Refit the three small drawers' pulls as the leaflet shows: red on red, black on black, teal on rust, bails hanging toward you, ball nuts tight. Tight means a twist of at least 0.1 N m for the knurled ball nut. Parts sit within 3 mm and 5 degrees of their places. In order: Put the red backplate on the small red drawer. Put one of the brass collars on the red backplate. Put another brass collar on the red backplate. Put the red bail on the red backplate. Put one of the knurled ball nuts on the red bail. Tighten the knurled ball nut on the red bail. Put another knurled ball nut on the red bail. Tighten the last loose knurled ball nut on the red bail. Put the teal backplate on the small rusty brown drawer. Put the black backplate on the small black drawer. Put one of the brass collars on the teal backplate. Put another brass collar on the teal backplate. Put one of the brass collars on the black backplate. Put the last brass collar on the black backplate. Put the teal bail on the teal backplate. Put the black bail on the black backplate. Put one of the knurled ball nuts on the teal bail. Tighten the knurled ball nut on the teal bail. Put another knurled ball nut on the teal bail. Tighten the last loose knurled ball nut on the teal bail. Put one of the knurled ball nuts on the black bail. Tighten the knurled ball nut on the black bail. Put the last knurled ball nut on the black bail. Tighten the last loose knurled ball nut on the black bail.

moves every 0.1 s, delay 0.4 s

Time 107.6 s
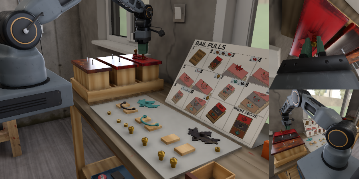C518 R508549543500600500452500412017e453474484

R500500500500563500500
R500500499500562500500
R500499500500562500500
R500500500500562500500
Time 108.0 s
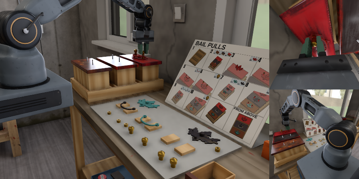C518 R508549543500600500402500482017e453474484

R500500500500563500500
R499500500500562500500
R499500500500562500500
R499500500500562500500
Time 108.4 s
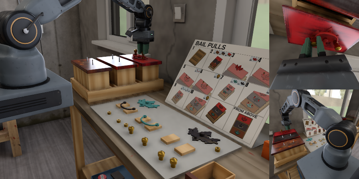C518 R508549543500600500418500557017e453474484

R500500500500562500500
R500500500500562500500
R500499500500563500500
R500499500500563500514
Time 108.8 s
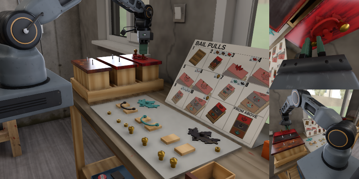C518 R508549543500600500505500600017e453474484

R500499500500562500512
R500499500500554500500
R500499500500512500500
R500499500500467500500
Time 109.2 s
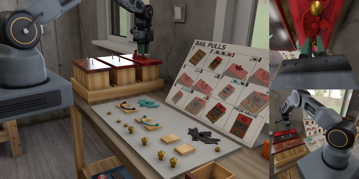C518 R508549543500600500574500567017e453474484

R500500500500442500500
R500501500500437500500
R500500499500437500500
R500500499500438500500
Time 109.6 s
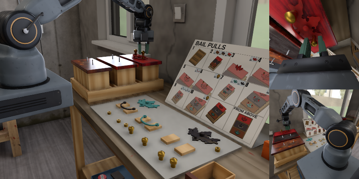C518 R508549543500600500599500511024e453474484

R501500500500438500500
R500500500500438500500
R500500500500438500500
R500500500500437500500
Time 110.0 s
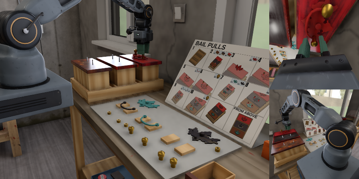C518 R508549543500600500557500582029e453474484

R500500500500438500500
R500500500500438500500
R500500500500438500500
R500500500500438500500
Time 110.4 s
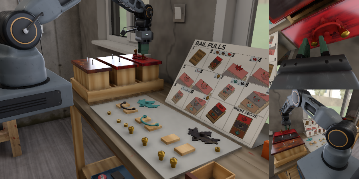C518 R508549543500600500460500592029e453473484

R500500501500437500500
R500500501500438500500
R500500500500438500500
R500500500500439499500
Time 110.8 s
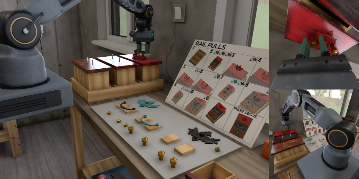C518 R508549543500600500403500526029e453474484

R500500500500438499500
R500500500500438500500
R500500500500438500500
R500500499500438500471
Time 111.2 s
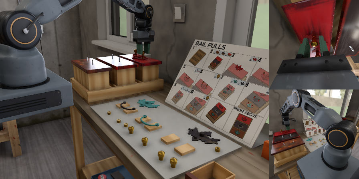C518 R508549543500600500419500441029e453474484

R500499500500437500500
R500499500500441500500
R500500500500462500500
hold
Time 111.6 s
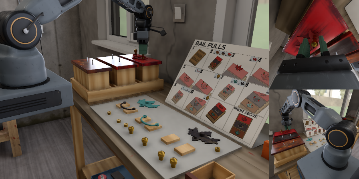C518 R508549543500600500495500400029e453474484

R500500500500498500500
hold
hold
hold
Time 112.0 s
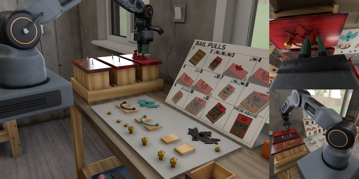C518 R508549543500600500559500419019e453474484

R500500500500525500500
R500500499500550500500
R500500499500562500500
R500500499500562500500
R500500499500562500500
R500500499500562500500
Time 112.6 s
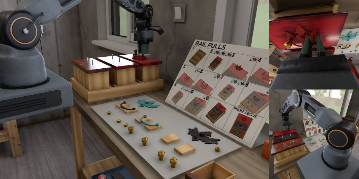C518 R508549543500600500557500418017e453474484

R500500500500562500500
R500500500500563500500
R500500500500563500500
R500500500500562500500
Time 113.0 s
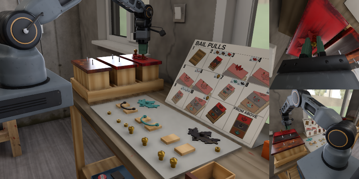C518 R508549543500600500462500407017e453474484

R500500500500562500500
R500500500500562500500
R501500500500562500500
R501500500500562500500
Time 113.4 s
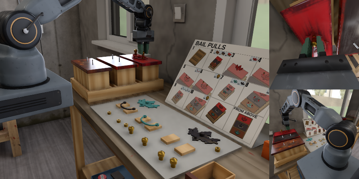C518 R508549543500600500408500462017e453474484

R501500500500563500500
R500501500500562500500
R500501500500562500500
R501501500500562500500
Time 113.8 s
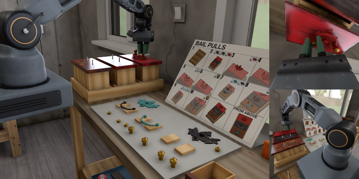C518 R508549543500600500418500557017e453474484

R501501500500563500500
R501501500500563500500
R500501500500562500500
R500501500500562500514
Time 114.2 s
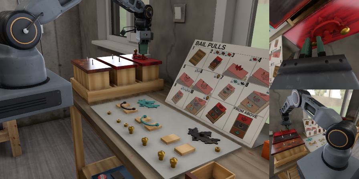C518 R508549543500600500494500600017e453474484

R500501499500562500512
R501501499500554500500
R501500500500513500500
R500499500500467500500
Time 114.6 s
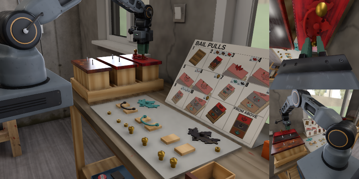C518 R508549543500600500574500567017e453474484

R499499500500442500500
R499500500500438500500
R500500500500438500500
R500500500500437500500
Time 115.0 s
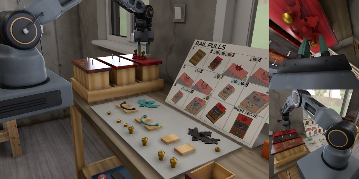C518 R508550543500600500599500510029e453474484

R500500500500438500500
R500500500500437500500
R500500500500438500500
R500499500500438500500
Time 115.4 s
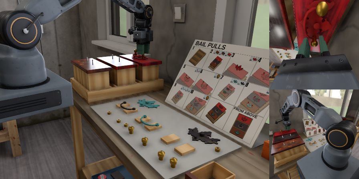C518 R508549543500600500557500582029e453474484

R500499500500437500500
R500500500500437500500
R500501500500438500500
R501501500500438500500
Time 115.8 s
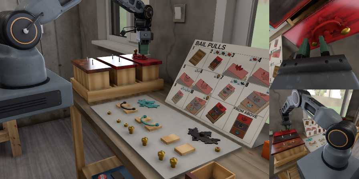C518 R508549543500600500472500596029e453474484

R501500500500438500500
R501500499500438500500
R500500499500437500500
R499500500500437500500
